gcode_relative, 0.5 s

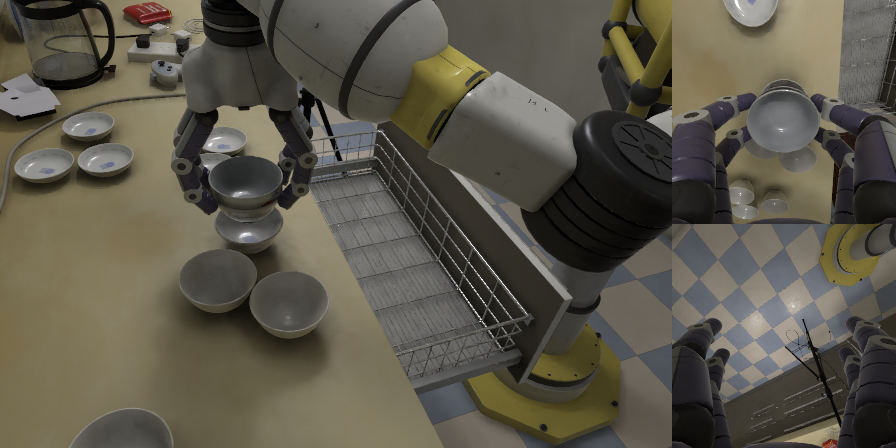R 334 -647 1174, 0 0 -100, 0 100 0, 202, tips 29 -117 235, 29 116 235, -29 116 235, -29 -116 235. L 775 597 1010, 0 0 -100, -91 -42 0, 86, tips 30 55 234, 29 -57 234, -29 -58 234, -29 55 234. Camera 525 1184 1492, 13 -74 -66, -97 -24 7

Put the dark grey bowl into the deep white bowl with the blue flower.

T1 G91 G1 X0.1 Y-0.1 Z0.0
T2 G91 G1 X-1.1 Y0.2 Z-36.4 A0.0 B0.0 C0.0 S71.4
